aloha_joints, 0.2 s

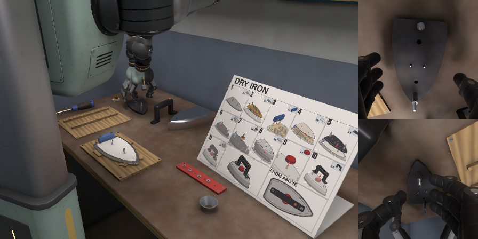R joints 95 7 -119 94 -46 -14 46, 554 72 95, 31 25 -92, -62 78 0, 31, tips 0 -25 145, 23 24 147, 0 24 146, -23 24 147. L joints 92 13 -124 65 -59 15 -82, 627 137 54, 0 0 -100, 67 -74 0, 104, tips 0 62 145, 23 -61 147, 0 -60 147, -23 -61 147. Torso joints 785. Base. Camera -493 -552 550, 83 36 -43, 39 -92 -1
[1.602, 0.229, -2.162, 1.143, -1.035, 0.256, -1.428, 0.82, 0.000, 0.062, 0.145, 0.023, -0.061, 0.147, 0.000, -0.060, 0.147, -0.023, -0.061, 0.147, 1.662, 0.122, -2.071, 1.640, -0.802, -0.246, 0.811, 0.25, 0.000, -0.025, 0.145, 0.023, 0.024, 0.147, 0.000, 0.024, 0.146, -0.023, 0.024, 0.147, 0.785, 0.000, 0.000, 0.000]

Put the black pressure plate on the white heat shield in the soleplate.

[1.602, 0.229, -2.162, 1.143, -1.035, 0.256, -1.428, 0.82, 0.000, 0.062, 0.145, 0.023, -0.061, 0.147, 0.000, -0.060, 0.147, -0.023, -0.061, 0.147, 1.609, 0.085, -2.087, 1.551, -0.775, -0.238, 0.770, 0.26, 0.000, -0.026, 0.145, 0.023, 0.024, 0.147, 0.000, 0.024, 0.147, -0.023, 0.024, 0.147, 0.785, 0.000, 0.000, 0.000]
